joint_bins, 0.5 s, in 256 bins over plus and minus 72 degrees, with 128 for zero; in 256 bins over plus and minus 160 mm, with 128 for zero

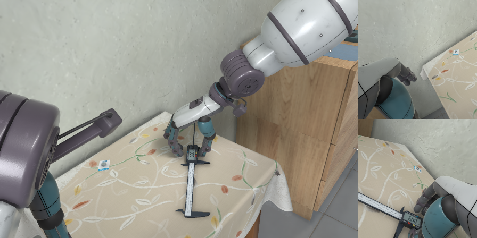R joints -22 130 28 107 80 -13 28, 764 -281 741, 3 2 -100, 84 55 4, 40, tips 22 30 152, 30 88 154, 6 93 154. L joints 85 32 -33 128 37 -115 49, 679 126 915, 0 0 -100, -100 0 0, 119, tips 21 14 152, 30 -130 154, 6 -130 154. Torso joints 280. Camera 340 172 1261, 59 -58 -56, -73 -67 -8

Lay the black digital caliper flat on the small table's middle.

128 128 128 128 128 128 128 80 128 128 129 128 125 129 128 123 129 128 128 128 128 128 128 128 255 128 128 128 128 128 128 128 128 128 128
